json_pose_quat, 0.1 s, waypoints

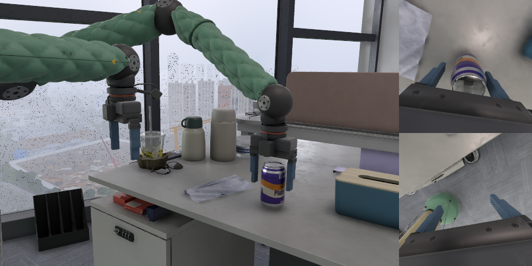R 580 299 160, 0 1 -100, 97 -26 0, 110. L 847 563 67, 0 0 -100, 100 -1 0, 90. Camera 1232 -209 358, -62 76 -19, 77 63 0
{"right": {"position": [0.580, 0.299, 0.160], "rotation": [0.002, -0.794, -0.608, -0.001], "gripper": 0.110}, "left": {"position": [0.847, 0.563, 0.067], "rotation": [0.002, -0.709, -0.705, 0.000], "gripper": 0.090}}

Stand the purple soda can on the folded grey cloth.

{"right": {"position": [0.581, 0.299, 0.160], "rotation": [0.001, -0.794, -0.608, -0.006]}, "left": {"position": [0.847, 0.562, 0.067], "rotation": [-0.003, -0.713, -0.702, -0.001], "gripper": 0.027}}
